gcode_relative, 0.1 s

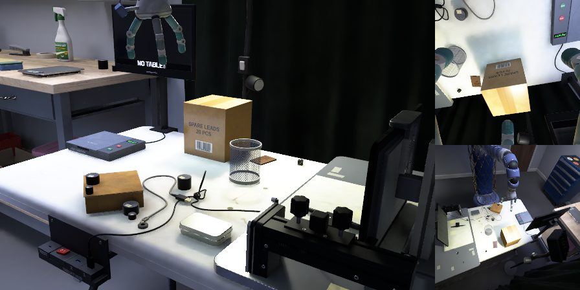R 957 -26 295, 14 0 -99, 66 75 9, 134, tips 0 -76 147, 65 38 147, -65 38 147. Camera 173 -734 392, 79 53 -31, 56 -83 2

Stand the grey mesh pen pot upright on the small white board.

G91 G1 X5.7 Y-14.5 Z-0.7 A0.9 B-0.8 C-3.7 S134.8
